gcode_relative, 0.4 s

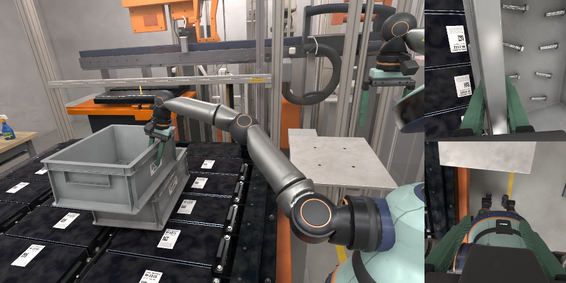R 280 55 261, 0 0 -100, 0 -100 0, 80. L 293 750 99, -8 31 -95, -2 95 31, 23. Camera -459 314 524, 88 25 -40, 24 -97 -7

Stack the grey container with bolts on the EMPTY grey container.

T2 G91 G1 X-1.7 Y6.9 Z-4.2 A-0.6 B-0.6 C-0.1 S0.2
